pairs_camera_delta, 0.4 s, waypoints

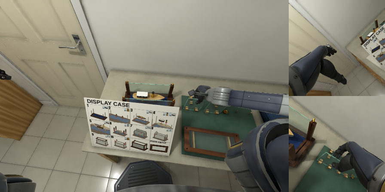R 298 20 718, 0 55 84, 16 -82 54, 19, tips 15 30 125, 24 64 126, 7 64 125, -10 40 66, -21 39 60. L -453 -10 374, 8 38 92, -36 87 -33, 96, tips 15 12 123, 21 -106 124, 4 -106 125, -13 -107 122, -28 -104 102. Base. Head -9 56. Camera 1539, 0 -55 -83

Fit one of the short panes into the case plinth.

R: position x=+0 y=+0 z=+0 rotation rx=+0.0 ry=+0.0 rz=+0.0 grip=-15 thumb thumb_x=+0 thumb_y=+8 thumb_z=-1 index index_x=+0 index_y=-8 index_z=-1 middle middle_x=+0 middle_y=-7 middle_z=-1 ring ring_x=+0 ring_y=+0 ring_z=+0 little little_x=+0 little_y=+0 little_z=+0 | base forward=+0 left=+0 turn_left=+0.0
